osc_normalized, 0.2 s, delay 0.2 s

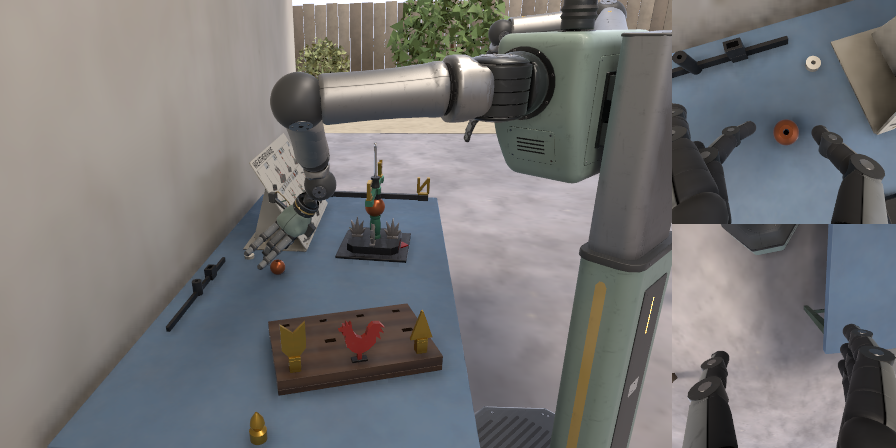R 459 -371 273, 0 0 -100, 76 65 0, 126, tips 0 -75 145, 23 74 147, 0 74 147, -23 74 147. L 583 387 72, 52 24 -82, 33 -94 -6, 65, tips 0 42 145, 23 -102 129, 0 -40 146, -23 -98 133. Base. Camera -440 1050 609, 71 -60 -36, -65 -76 -2

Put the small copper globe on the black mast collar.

[0.000, 0.000, 0.000, 0.000, 0.000, 0.000, -1.00, 0.000, 0.000, 0.000, 0.000, 0.000, 0.000, 0.000, 0.000, 0.000, 0.000, 0.000, 0.000, 0.000, 0.001, -0.006, 0.000, 0.000, 0.000, -0.03, 0.000, 0.000, 0.000, 0.000, 0.000, 0.000, 0.000, 0.000, 0.000, 0.000, 0.000, 0.000, 0.000, 0.000, 0.000]
